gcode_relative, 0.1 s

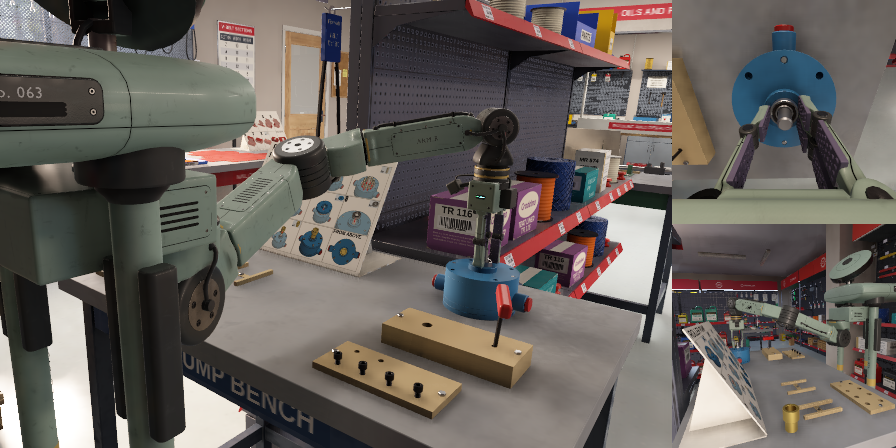R 796 -204 108, 1 -1 -100, 100 -1 1, 33. Base. Camera -161 -561 399, 78 58 -24, 61 -79 3

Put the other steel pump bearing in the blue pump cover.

G91 G1 X0.0 Y0.0 Z0.0 A0.0 B0.0 C0.0 S48.3
